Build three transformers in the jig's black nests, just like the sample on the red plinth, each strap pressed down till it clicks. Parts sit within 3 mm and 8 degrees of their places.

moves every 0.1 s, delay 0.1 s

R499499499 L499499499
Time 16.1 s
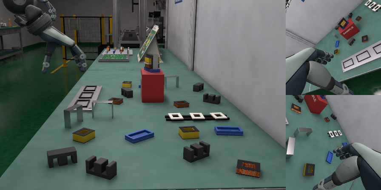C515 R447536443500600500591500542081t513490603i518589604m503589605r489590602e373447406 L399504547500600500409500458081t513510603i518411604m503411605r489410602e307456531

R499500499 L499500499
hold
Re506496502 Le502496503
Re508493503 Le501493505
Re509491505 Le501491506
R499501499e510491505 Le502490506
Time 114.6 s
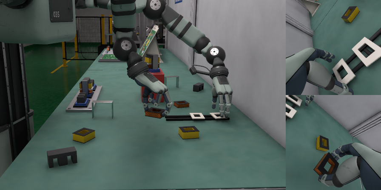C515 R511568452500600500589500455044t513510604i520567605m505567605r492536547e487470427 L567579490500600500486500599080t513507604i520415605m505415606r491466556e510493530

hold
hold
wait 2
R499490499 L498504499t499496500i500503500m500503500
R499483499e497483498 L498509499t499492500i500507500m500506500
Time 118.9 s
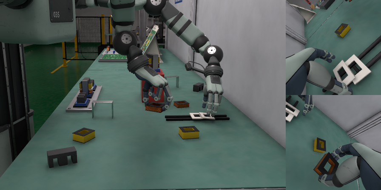C515 R511564452500600500589500455044t513510604i520567605m505567605r492536547e486465427 L556578487487599499494500600076t512505605i520416606m505417605r491466556e510489530

R502492502500501500500 L498506500t500497500i500503500m500503500
R505486504500502500500 L498512500t500494500i500506500m500507500
R507483507500503500500 L498513500500501500500t500491500i500509500m500510500
R508484508500503500500e496487508 L499508500t500490500i500510500m500511500
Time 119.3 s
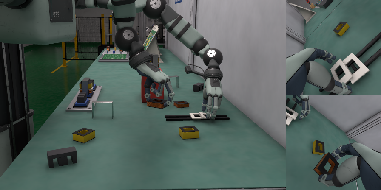C515 R513561453500600499588500453044t513510604i520567605m505567605r492536547e485463428 L556581487487599499494500600067t513501605i520421606m505421605r491466556e510492530

R509484509500503500500e495485511 L498503499t500491500i500509500m500505500
R510484508500503500500e495487510 Lt500497500i500503500m500505500
R510484509500503500500 Lt500501500i500498500m500501500
R510486508501503500500 Lt500496500i499500500m500503500r500500499
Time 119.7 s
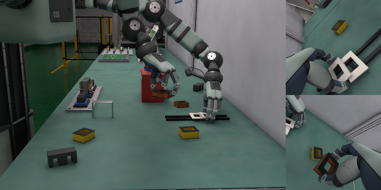C515 R517554457500600499586500449044t513510604i520567605m505567605r492536547e483457432 L556583487487599499495500600054t513495605i520428606m505429605r491466556e509495529

R506491505 Lt500494500i500502500r500500497
R502496501 Lt500493500
L498494499i500503500m500504499
L498488499500499499500r500500498
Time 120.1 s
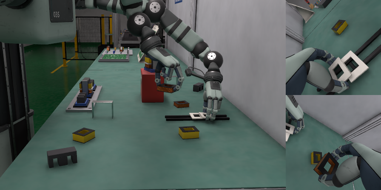C515 R520551459499600500585501447044t513510604i520567605m505567605r492536547e483456433 L556583487487599499495500600053t513494605i520428606m505429606r491466553e509495529

L498477499500496499500m500505499r500500498
L497467499500491499500r500500498
L498456498501485498500r500500498
L498448498501480497500
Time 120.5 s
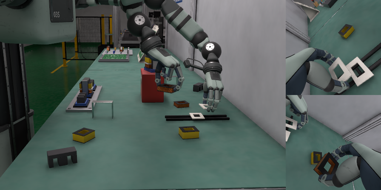C515 R520551459499600500585501447044t513510604i520567605m505567605r492536547e483456433 L556572486488599498485500599053t513494605i520428606m505429605r491466551e510483530

L498442495501477496500
L498440493502474496500m500504500r500499498
L500442485502474496500
L502445478502475497500
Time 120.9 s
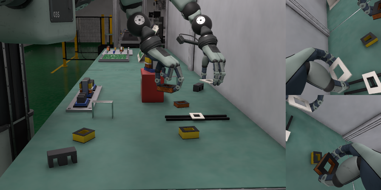C515 R520551459499600500585501447044t513510604i520567605m505567605r492536547e483456433 L557549484495600497452500588053t513494605i520429606m505429605r491465549e505455530

L502454473503479498500
L502464473503483498500
L502474477502488498500
L502481483501492499500
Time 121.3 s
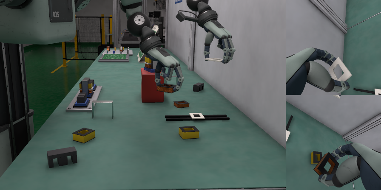C515 R520551459499600500585501447044t513510604i520567605m505567605r492536547e483456433 L558531474499600500429500571053t513494605i520429606m505429606r491465548e496438521

L501489491500496499500
hold
hold
hold
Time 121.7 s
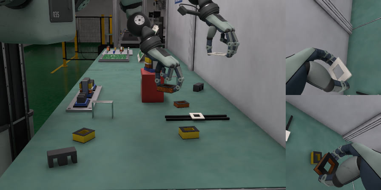C515 R520551459499600500585501447044t513510604i520567605m505567605r492536547e483456433 L559528471500600500426500567053t513494605i520429606m505429606r491465548e493436517

hold
hold
L499500499
hold
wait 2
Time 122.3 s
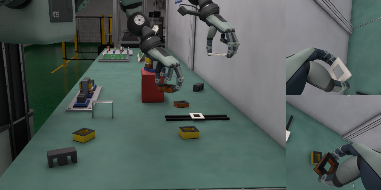C515 R520551459499600500585501447044t513510604i520567605m505567605r492536547e483456433 L559528471500600500426500567053t513494605i520429606m505429606r491465548e493436517

B499501503
B494502510
B487504521
B480506533
R496497503499500499500 B474509545
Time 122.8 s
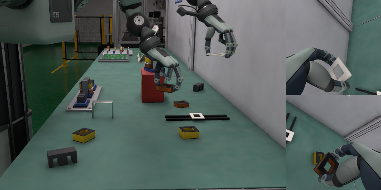C515 R519552463499600500586501450044t513510604i520567605m505567605r492536547e482456437 L558528475500600500424500565053t513494605i520429606m505429606r491465548e490436521

B468510555
B463511563
B459512570
B456513575
